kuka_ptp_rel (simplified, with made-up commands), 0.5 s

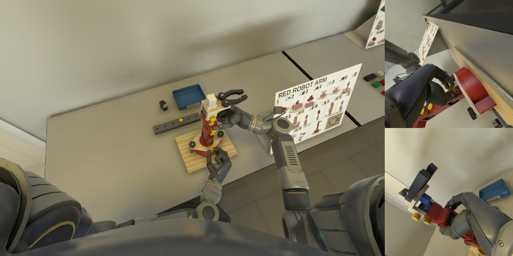R joints 78 17 -79 85 108 -77 -3, 399 -54 960, -40 91 1, 91 40 3, 42, tips 16 14 125, 25 71 125, 7 71 125, -10 43 56, -22 42 51. L joints -25 -9 -50 84 -92 -58 9, 333 -73 819, 92 35 -16, -34 94 9, 9, tips 14 -33 124, 24 -57 126, 6 -58 125, -10 -43 56, -22 -42 51. Torso joints 596. Base. Head 2 61. Camera 97 1 1440, 48 2 -87, 3 -100 0

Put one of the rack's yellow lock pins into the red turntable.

R: GRIP(27.4)
L: PTP_REL {A1 0.06, A2 -0.17, A3 2.03, A4 -0.93, A5 -2.38, A6 2.35, A7 2.18}
L: GRIP(0.0)
